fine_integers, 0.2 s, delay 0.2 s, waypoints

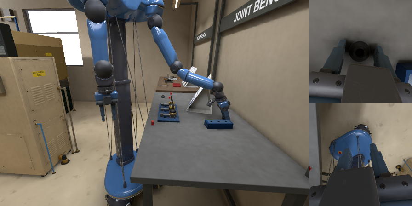R 364 -318 148, 0 0 -100, -34 -94 0, 38. L 602 428 19, 28 25 -93, 67 -74 0, 58. Base. Camera 972 -557 424, -72 62 -31, 65 76 0
36432,-31754,14759,30918,-5499,-21,3785,60161,42786,1913,-27599,-10640,-5426,5810,0,0,0

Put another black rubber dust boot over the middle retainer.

36413,-31764,14760,30920,-5498,-22,3785,60114,42756,1932,-27602,-10612,-5340,3109,-6,0,2
